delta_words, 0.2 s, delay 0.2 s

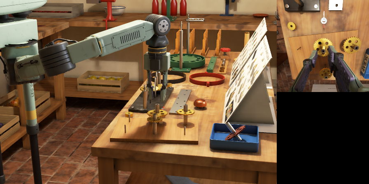R 59 483 1547, 0 100 1, 97 1 -23, 28. Base. Camera 603, 0 29 96, 100 1 0

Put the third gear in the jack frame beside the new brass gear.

R down 5 near 3 tipaway 0 B500500500
